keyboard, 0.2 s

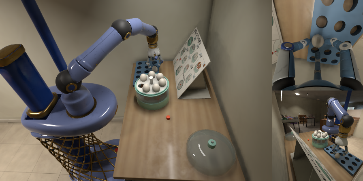R 36 708 1028, 0 100 0, -92 0 39, 45, tips 0 -31 146, 26 15 147, -26 15 146. Base. Camera 780, -9 67 74, 99 13 0

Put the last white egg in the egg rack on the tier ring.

> f13 s1
